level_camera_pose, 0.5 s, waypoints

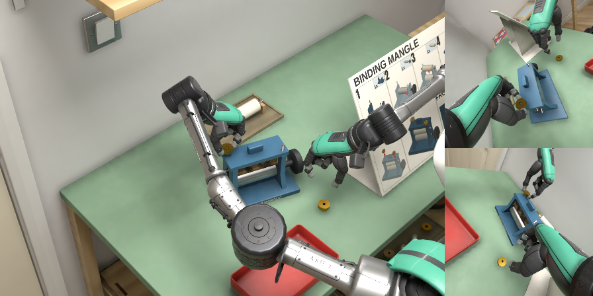R 228 1045 974, 0 100 0, -86 0 50, 26, tips 15 18 125, 16 75 126, 6 44 74, -10 40 66, -21 39 59. L 18 1010 1032, -1 100 1, -79 0 -61, 11, tips 15 -28 124, 15 -65 125, 7 -45 63, -10 -42 56, -22 -42 51. Base. Camera 1967, 0 70 71, 100 -1 0
R557761494500600500414500550026t500500500i500500500m500500500r500500500l500500500 L504752508499600501421500439011t500500500i500500500m500500500r500500500l500500500 B500500500

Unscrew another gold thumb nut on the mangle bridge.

R557761493r500500499 L504752508499600501443501418000t501491498i501511497
